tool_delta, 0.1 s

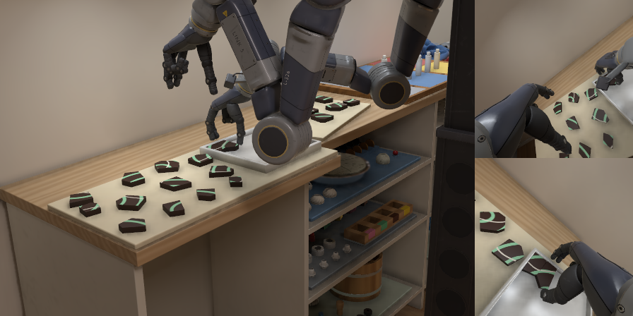R -44 483 1508, 0 100 0, -79 0 61, 65, tips 15 6 124, 24 86 126, 7 87 125, -10 41 64, -22 39 59. L -103 299 1292, 0 100 0, 74 0 -67, 96, tips 15 12 123, 23 -106 124, 6 -106 125, -10 -40 66, -21 -39 60. Base. Camera 532, -1 34 94, 100 4 0

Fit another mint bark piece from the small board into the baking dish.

R500500500500500500501t500500500i500500500m500500500r500499501l500500500 L500500500500500500500t500500500i500500500m500500500r500500501l501500501 B500500500
